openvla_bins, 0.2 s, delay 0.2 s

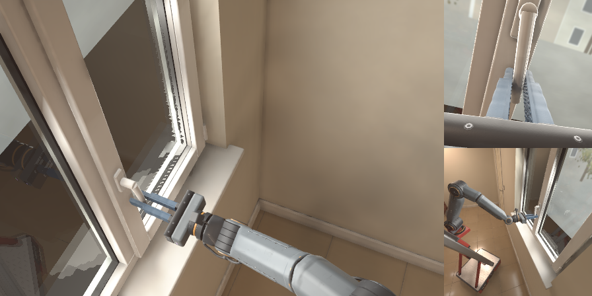R -217 128 1230, -90 -33 29, 43 -81 41, 17. Camera 2431, -4 -60 -80

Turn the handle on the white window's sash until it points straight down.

128 128 128 126 128 128 0
